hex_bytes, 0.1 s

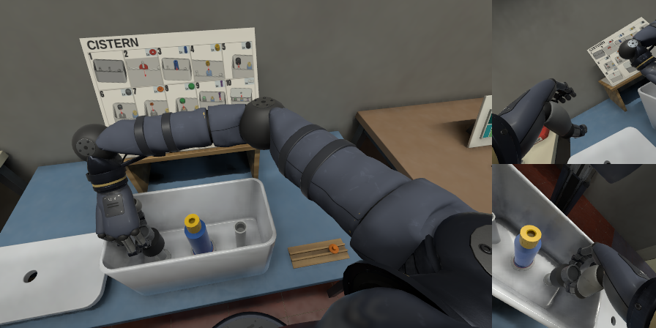R -235 487 211, -2 100 6, 27 7 -96, 33, tips 15 23 124, 24 70 125, 6 71 125, -10 41 66, -22 40 59. L -508 304 97, 12 81 58, 9 57 -81, 65, tips 15 -6 124, 21 -86 126, 4 -87 126, -13 -87 122, -27 -87 110. Base. Head -26 49. Camera 668, 0 76 65, 100 0 0

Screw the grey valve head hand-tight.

8077FB80880280F8D6D388008008008008008008067EF7F480080080080C8007FD800800800800800800521800800800800800800800800800800800800800800800800800800800800
